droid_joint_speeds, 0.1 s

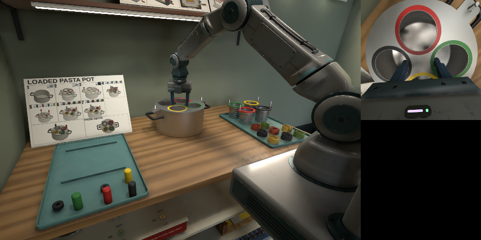R joints -19 47 -10 77 -2 49 51, 694 115 1016, 15 -11 -98, -60 -80 0, 63. Torso joints 615. Base. Camera -141 531 1308, 83 -42 -38, -44 -90 2

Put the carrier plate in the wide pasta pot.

[0.02, 0.03, 0.01, -0.02, 0.02, 0.00, -0.01, 0.20, 0.000, 0.000, 0.000, 0.00]
